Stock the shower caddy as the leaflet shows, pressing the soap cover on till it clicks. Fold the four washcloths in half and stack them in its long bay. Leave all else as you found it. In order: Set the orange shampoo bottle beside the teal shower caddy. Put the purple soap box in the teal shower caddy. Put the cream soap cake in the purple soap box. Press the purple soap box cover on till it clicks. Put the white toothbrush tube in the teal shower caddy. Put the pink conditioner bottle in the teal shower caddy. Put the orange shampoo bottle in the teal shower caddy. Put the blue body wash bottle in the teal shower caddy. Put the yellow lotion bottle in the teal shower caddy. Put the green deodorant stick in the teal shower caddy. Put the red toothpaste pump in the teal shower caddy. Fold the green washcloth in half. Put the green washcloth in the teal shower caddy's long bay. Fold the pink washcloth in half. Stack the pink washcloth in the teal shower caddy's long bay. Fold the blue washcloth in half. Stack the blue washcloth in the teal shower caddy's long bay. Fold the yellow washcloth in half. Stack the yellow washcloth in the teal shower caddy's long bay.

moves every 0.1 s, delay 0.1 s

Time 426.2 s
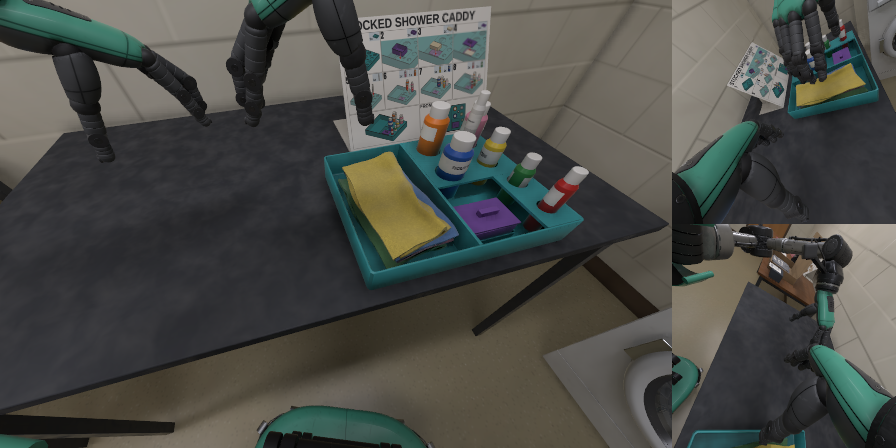C550 R497529314500600500400500509096t515488623i521604625m504607625r487606622l472605602e593508282 L448538324500600500429500429096t515512623i521394624m504394625r488393622l472396602e380527252 E506537

hold
R500500499 L500500500
hold
hold
hold
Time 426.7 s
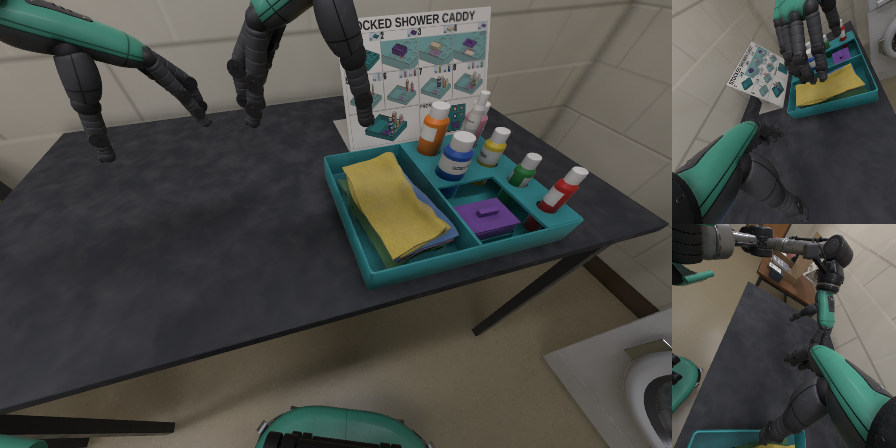C550 R497529314500600500400500508096t515488623i521604625m504607625r487606622l472605602e594508282 L448539324500600500429500429096t515512623i521394624m504394625r488393622l472396602e380527252 E506537

hold
hold
hold
hold
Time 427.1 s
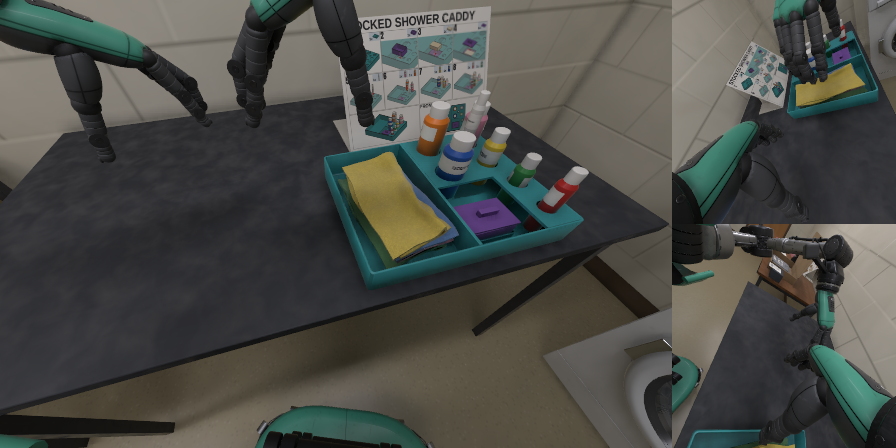C550 R497529314500600500400500508096t515488623i521604625m504607625r487606622l472605602e594508282 L448539324500600500429500429096t515512623i521394624m504394625r488393622l472396602e380527252 E506537

hold
hold
hold
hold
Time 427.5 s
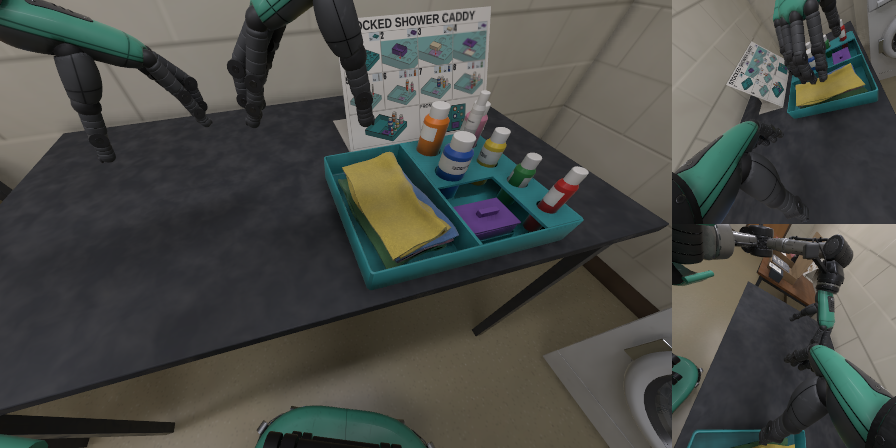C550 R497529314500600500400500508096t515488623i521604625m504607625r487606622l472605602e594508282 L448539324500600500429500429096t515512623i521394624m504394625r488393622l472396602e380527252 E506537

done
